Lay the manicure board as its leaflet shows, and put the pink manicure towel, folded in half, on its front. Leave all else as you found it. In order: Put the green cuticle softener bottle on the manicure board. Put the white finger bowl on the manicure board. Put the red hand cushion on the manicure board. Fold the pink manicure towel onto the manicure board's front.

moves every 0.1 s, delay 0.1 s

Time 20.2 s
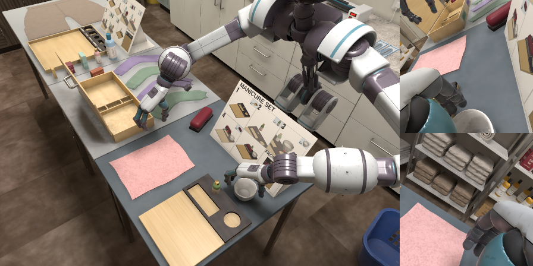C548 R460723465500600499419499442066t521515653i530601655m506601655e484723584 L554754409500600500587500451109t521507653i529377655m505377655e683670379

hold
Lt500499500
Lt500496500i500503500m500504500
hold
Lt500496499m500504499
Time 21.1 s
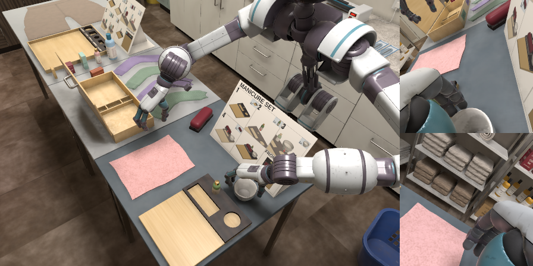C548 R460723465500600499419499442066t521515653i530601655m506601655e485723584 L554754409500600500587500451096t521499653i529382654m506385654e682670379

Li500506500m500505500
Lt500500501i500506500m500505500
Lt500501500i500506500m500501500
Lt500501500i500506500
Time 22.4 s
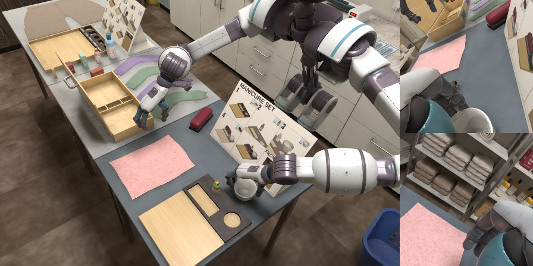C548 R460723465500600499419499442066t521515653i530601655m506601655e485723584 L554754409500600500587500451083t521495654i530392655m505391655e682670379

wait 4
L500491499
L500482496
L496477482500502500500
L492480468500504500500
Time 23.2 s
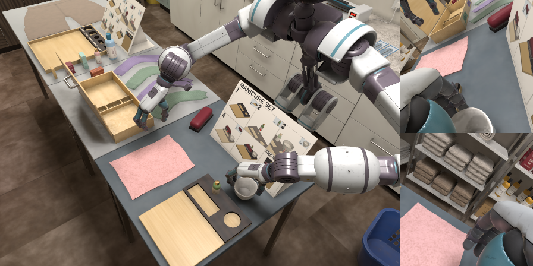C548 R460723465500600499419499442066t521515653i530601655m506601655e485723584 L554750408500600500587500451083t522495654i530391655m505391655e683669379

L487486457500505500500
L482493454500506500500
L478498456500505500500e472503492
L477501460500505500500
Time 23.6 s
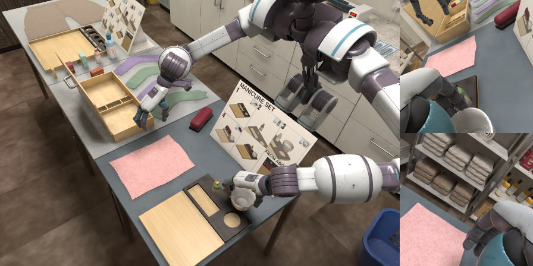C548 R460723465500600499419499442066t521515653i530601655m506601655e485723584 L547745390499600500583501444083t522495654i530392655m505391655e679669378

L480502469499504500500
L485503478499503499500
L491502489
L497500496
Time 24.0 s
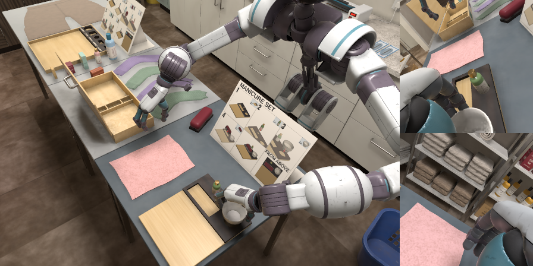C548 R460723465500600499419499442066t521515653i530601655m506601655e484723584 L540746379500600501580500440083t522495654i530392655m505391655e668671376

hold
hold
L500504500499500501500
L500509500
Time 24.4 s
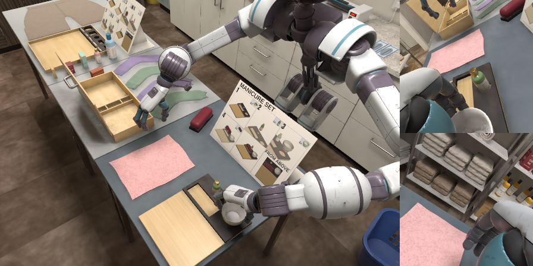C548 R460723465500600499419499442066t521515653i530601655m506601655e484723584 L540746378500600500580500440083t522495654i530391655m505391655e667672375

L501512500
L501510500
L500506500
L500502500
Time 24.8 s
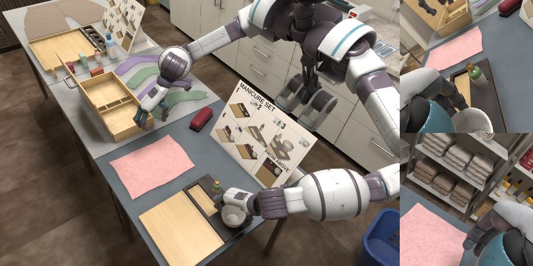C548 R460723465500600499419499442066t521515653i530601655m506601655e484723584 L540750378500600499580500440083t522495654i530391655m505391655e667673376

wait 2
Lt500494500i500504500m500502500
Lt500499500i500501500m500501500
Lt500501500i500499500m500499500
hold
Lt500501500i500499500m500498500
Li500499500
Lt500504500i500494500m500495500
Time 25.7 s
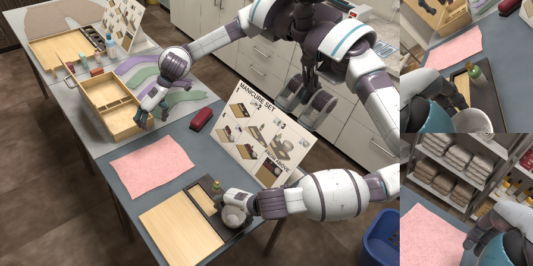C548 R460723465500600499419499442066t521515653i530601655m506601655e484723584 L540751378499600499580500440088t522497653i530390655m505390655e667673376

Lt500505500m500494500
hold
Lt500501500
Lt500499500i500499500
hold
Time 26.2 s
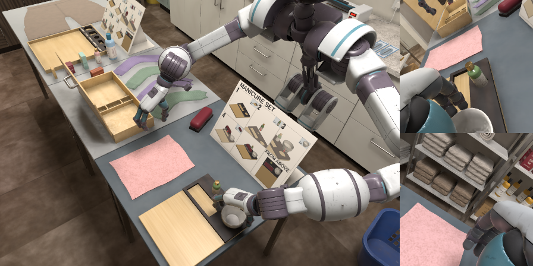C548 R460723465500600499419499442066t521515653i530601655m506601655e484723584 L540750378499600499580500440097t521501653i530383655m505384655e667673376

Lt500499500
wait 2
L497490500
L491480501501499500500t500499500i500501500m500501500
L477474503502498499500t500495500i500504500m500505500
L464478507503497498500t500492500i500507500m500508500e465496494
L454481514503497498500t500490500i500510500m500510500
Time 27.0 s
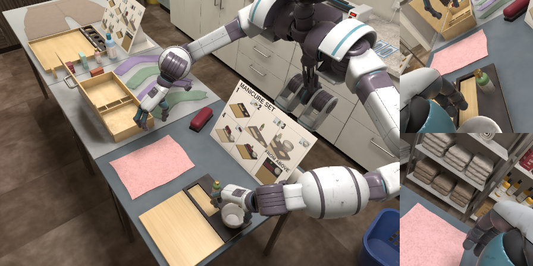C548 R460723465500600499419499442066t521515653i530601655m506601655e484723584 L536744379500600501581501441094t522499653i530385655m505385655e664672375

L454486523502497498500t500490500i500510500m500505500
L459490533502498498500t500496500i500504500m500505500
L465492540502498499500t500497500i500503500m500504500e468499499
L472495546502498499500t500499500m500502500e474497500
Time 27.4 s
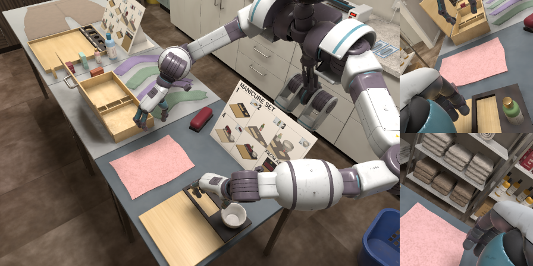C548 R460724465500600499419499442066t521515653i530601655m506601655e484723584 L518738388503600505583500444073t522488653i530396655m505394655e647672374

L478497549501498500500t500494500i500505500m500502500e478499501
L482498551501499500500t500499500i500501500m500501500e481500501
L486499552501499500500i500499500e482500501
L489499553501499500500e483500501
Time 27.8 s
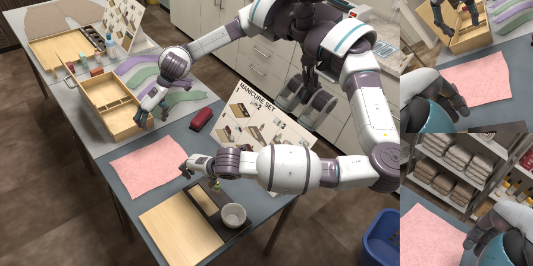C548 R460723465500600499419499442066t521515653i530601655m506601655e485722584 L508736408505600507584500446066t522485653i530399655m505397655e637672374

L492500554501499500500e482501502
L494501555e482501502
L496500555e480501503
L498501555501500500500e480501503
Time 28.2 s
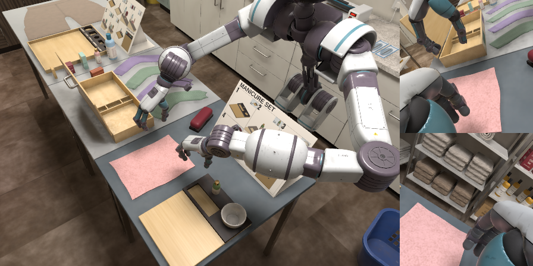C548 R460723465500600499419499442066t521515653i530601655m506601655e485723584 L504736430505600508585500448069t522486653i530397655m505397655e629672375

L499501554e479502504
L500502554e477503505
L500502555e475504506
L501503555e473505507
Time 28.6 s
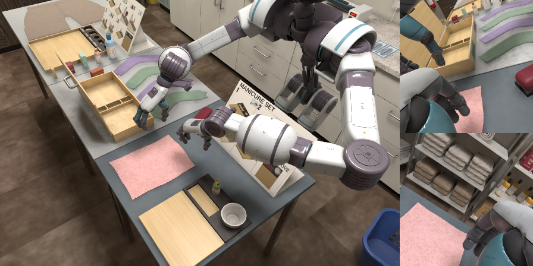C548 R460723465500600499419499442066t521515653i530601655m506601655e485722584 L504737453505600508585500448069t522486653i530397655m505397655e620672376

L501503555e471507508
L501503554e470508510
L501504554e468510512
L500504553e466511514
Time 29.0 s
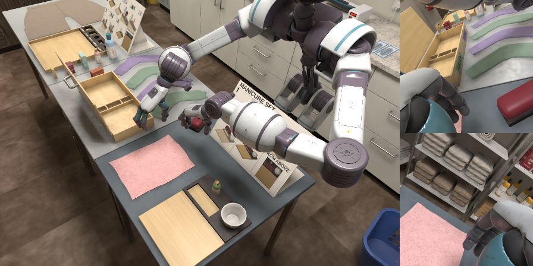C548 R460724465500600499419499442066t521515653i530601655m506601655e485723584 L505738476505600508585500448069t522486653i530397655m505397655e608675380

L500507551e465513516
L498505542e470511515
L497504530e477509513
L498503516e488506507
